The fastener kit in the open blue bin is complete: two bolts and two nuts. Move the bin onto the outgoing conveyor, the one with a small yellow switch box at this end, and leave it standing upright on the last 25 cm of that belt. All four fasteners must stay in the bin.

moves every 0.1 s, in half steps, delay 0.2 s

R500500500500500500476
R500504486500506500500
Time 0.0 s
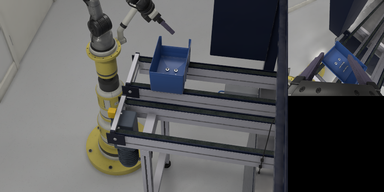C549 R511824629554583516543490410080e428759671

R498508466502514500500
R496512447504522502500
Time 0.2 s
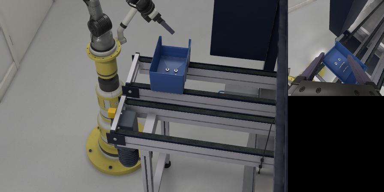C549 R511824629554583516542489410071e428759671

R496518433504528502500
R498522421504532502500
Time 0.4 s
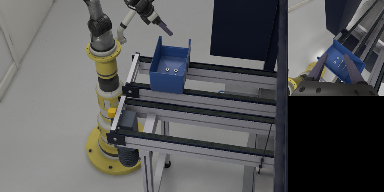C549 R511825624555583513536491407056e429759670

R496526415506534503500
R495530413506536503500
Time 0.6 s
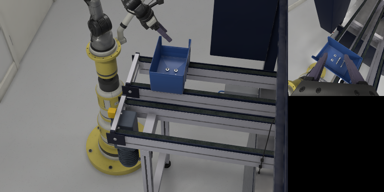C549 R510827616555583508525493404056e431759668

R495532413504536502500
R496532419504534502500
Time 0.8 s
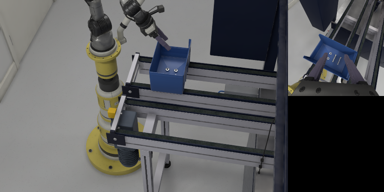C549 R510830606555583503513496401056e434759663

R495534429504532502500
R495534441504528502500
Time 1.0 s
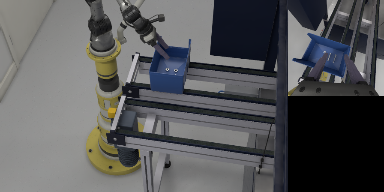C549 R509834597554584497499497400056e437760659

R496530453504522502500
R498518469502514502500
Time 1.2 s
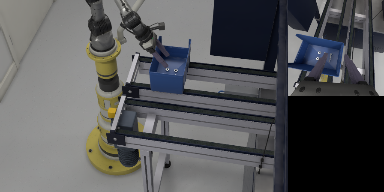C549 R508838589553585493487499401056e439761654

R499506488
R500502498498502500500
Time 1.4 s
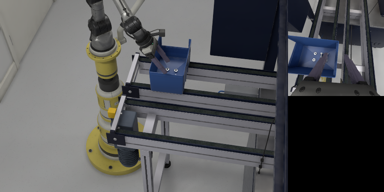C549 R508841584551585490480501402056e441762651

R500500502
hold
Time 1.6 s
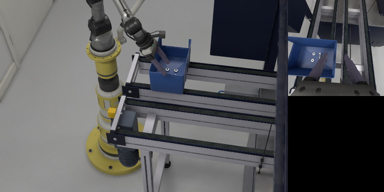C549 R508841584551585489479500402056e442762650

R504518500
R506546499
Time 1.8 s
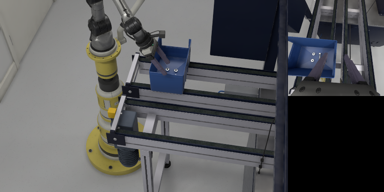C549 R508841584551585488478500402056e442762650

R508564499
R510572499
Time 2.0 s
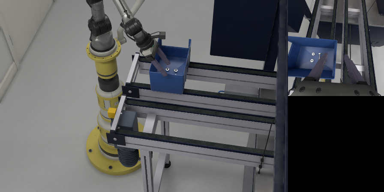C549 R509844584551585488478500402056e442762650

R510564499
R506546499
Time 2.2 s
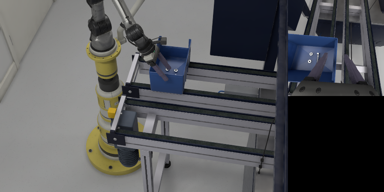C549 R509852584551585489478500402056e444764647

R502526498
R500510500
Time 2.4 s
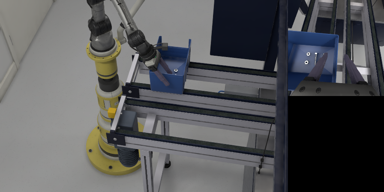C549 R511858583551585489478500402056e446765644

R500502500
R500500500500500500460
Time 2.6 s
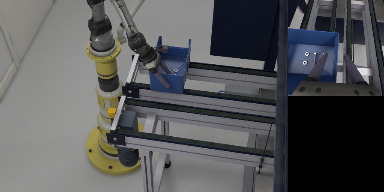C549 R511860583551585489478500402056e447766642

R500500500500500500460
R500498498500500500460
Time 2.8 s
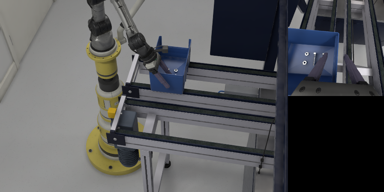C549 R511861583551585488478500402056e447766642

R500500500500500500461
R500500500
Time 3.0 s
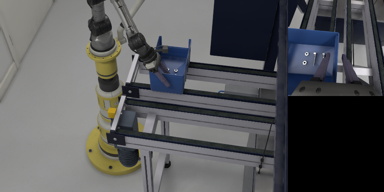C549 R511861583551585489478500402032e447767642

hold
hold
